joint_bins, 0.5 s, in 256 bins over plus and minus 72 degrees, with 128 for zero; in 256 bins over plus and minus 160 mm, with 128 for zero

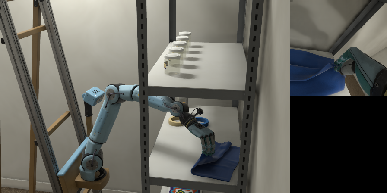R joints -18 17 -43 84 -13 27 30, 931 -289 1041, 29 -23 -93, 73 -57 37, 1, tips 14 37 125, 21 53 126, 4 53 127, -13 47 122, -28 48 109. Torso joints 344. Camera 941 -1700 1815, -20 92 -34, 98 20 -2

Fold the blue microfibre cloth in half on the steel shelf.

123 150 112 122 124 123 154 0 128 128 128 128 128 128 128 128 128 128 128 128 128 128 128 128
